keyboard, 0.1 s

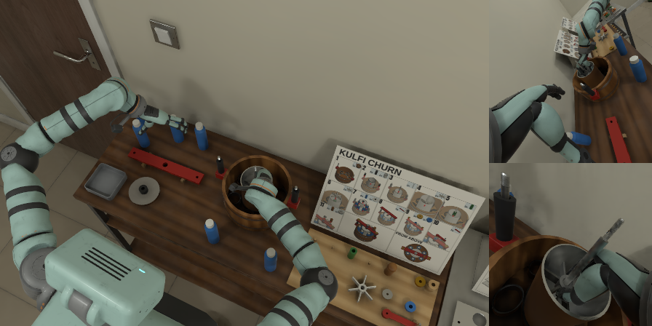R -5 1242 642, -24 96 12, 42 0 91, 11, tips 13 22 104, 13 53 105, 5 38 53. L -278 1059 724, 0 100 0, -100 0 -5, 81, tips 13 26 94, 18 -105 94, 4 -105 95. Base. Camera 1352, -3 86 50, 100 4 0

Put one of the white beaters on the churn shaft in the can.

R> f6 x11
